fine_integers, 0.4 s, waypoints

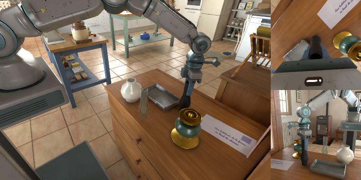R 639 -343 139, 0 1 -100, -64 -76 0, 34. Camera 95 -625 533, 51 64 -57, 77 -63 -1
63868,-34274,13856,-29472,10757,66,3386

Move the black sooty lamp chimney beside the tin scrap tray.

63869,-34272,12456,-29544,10820,-6,2766
